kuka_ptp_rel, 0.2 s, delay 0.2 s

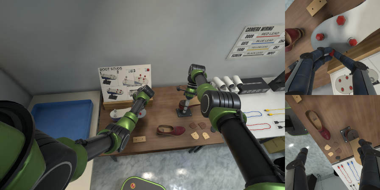R joints -9 62 12 6 -114 10, 674 -115 1089, 0 0 -100, 100 0 0, 126, tips 0 -75 146, 12 74 147, -12 74 147. L joints -9 24 61 -37 -81 -94, 623 199 964, -2 -5 -100, 31 95 -5, 3, tips 0 12 143, 12 -9 144, -12 -7 145. Torso joints 844. Base. Camera 109 23 1841, 58 17 -80, 28 -96 0

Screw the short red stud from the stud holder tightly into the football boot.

R: PTP_REL {A1 -0.02, A2 0.07, A3 -0.15, A4 0.00, A5 0.11, A6 0.02}
L: PTP_REL {A1 0.05, A2 0.16, A3 -0.33, A4 0.01, A5 0.15, A6 0.05}
L: GRIP(0.0)
L: SET_thumb({thumb_x 0.0, thumb_y 6.6, thumb_z 4.1})
L: SET_index({index_x 0.0, index_y -3.8, index_z 1.9})
L: SET_middle({middle_x 0.0, middle_y -5.3, middle_z 2.7})
